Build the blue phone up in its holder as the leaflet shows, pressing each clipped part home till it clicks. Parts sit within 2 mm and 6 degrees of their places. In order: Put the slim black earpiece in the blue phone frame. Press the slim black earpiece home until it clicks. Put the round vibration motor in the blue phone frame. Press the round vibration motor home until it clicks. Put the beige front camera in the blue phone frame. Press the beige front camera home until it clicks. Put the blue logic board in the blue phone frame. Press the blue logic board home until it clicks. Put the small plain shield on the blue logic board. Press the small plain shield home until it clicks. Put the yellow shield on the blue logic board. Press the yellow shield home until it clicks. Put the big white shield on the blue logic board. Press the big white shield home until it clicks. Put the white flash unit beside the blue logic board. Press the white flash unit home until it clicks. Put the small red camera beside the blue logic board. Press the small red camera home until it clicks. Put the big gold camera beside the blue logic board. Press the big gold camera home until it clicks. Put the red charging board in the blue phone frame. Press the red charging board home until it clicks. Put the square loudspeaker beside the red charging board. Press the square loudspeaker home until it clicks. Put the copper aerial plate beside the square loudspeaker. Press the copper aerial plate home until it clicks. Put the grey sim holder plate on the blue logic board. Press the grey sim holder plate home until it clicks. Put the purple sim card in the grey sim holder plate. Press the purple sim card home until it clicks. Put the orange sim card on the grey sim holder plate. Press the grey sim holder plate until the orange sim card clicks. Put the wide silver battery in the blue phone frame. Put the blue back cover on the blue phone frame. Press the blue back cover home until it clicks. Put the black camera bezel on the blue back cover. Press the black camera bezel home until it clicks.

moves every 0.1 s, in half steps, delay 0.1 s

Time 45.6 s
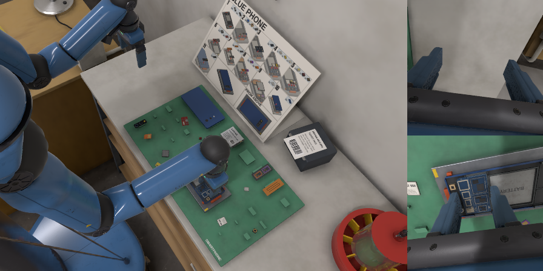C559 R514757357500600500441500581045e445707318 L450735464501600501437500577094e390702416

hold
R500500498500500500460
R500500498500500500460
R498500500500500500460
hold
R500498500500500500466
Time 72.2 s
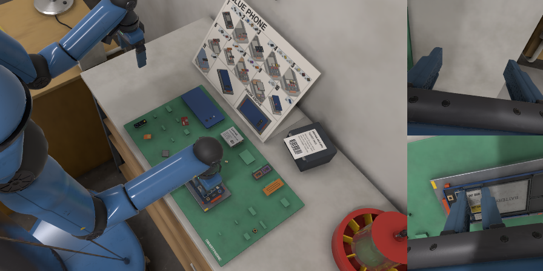C559 R510758357500600500442500582021e441707316 L450735464501600501437500577094e390702416

hold
hold
R500502500500498500514
R500502500500498500504
hold
R500500500
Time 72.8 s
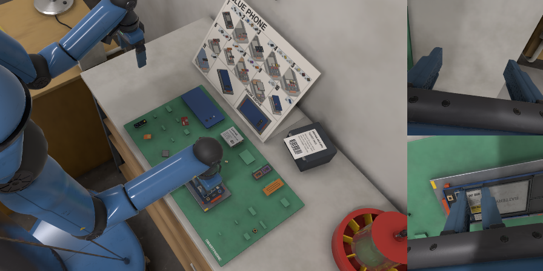C559 R510758357500600500442500581021e441707316 L450735464501600501437500577094e390702416

hold
hold
hold
R500496500
R500492500
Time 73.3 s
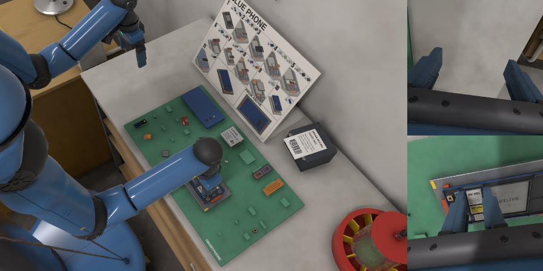C559 R510758357500600500442500581025e441707316 L450735464501600501437500577094e390702416

R500492500
hold
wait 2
R500500500500500500475
hold
hold
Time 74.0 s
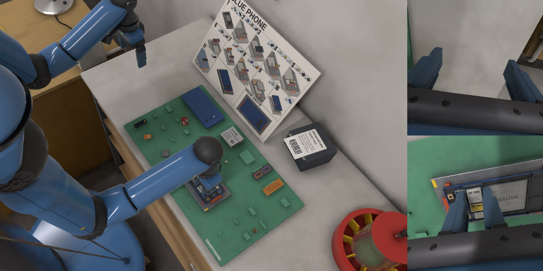C559 R510757357500600500442500581019e442707316 L450735464501600501437500577094e390702416

hold
hold
hold
hold
R500504500
R500508500
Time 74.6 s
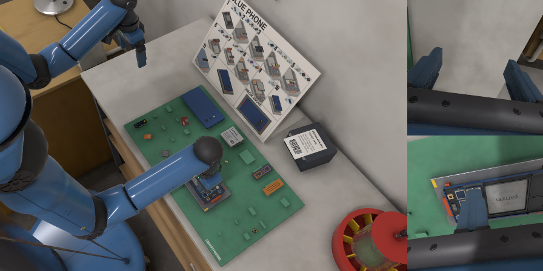C559 R510757357500600500442500581000e442707316 L450735464501600501437500577094e390702416

R500512500
R500512500
hold
hold
hold
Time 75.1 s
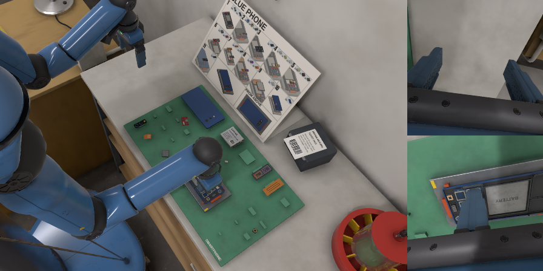C559 R510758357500600500442500581000e442707316 L449735464501600501437500577094e390702416

R498496500500500502516
R501484502500498502500
R513484515500486500500
R525492533500470498500
R538498554500452500500
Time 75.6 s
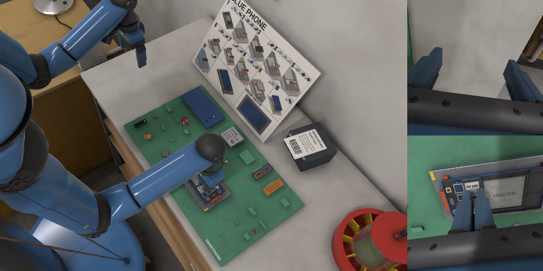C559 R512755359500600500435500576014e443707318 L450735464501600501437500577094e390702416

R551498570500438500500
R558498575500432500500
R557502573500432500500
R543516560500446500500
R529526542502462499500
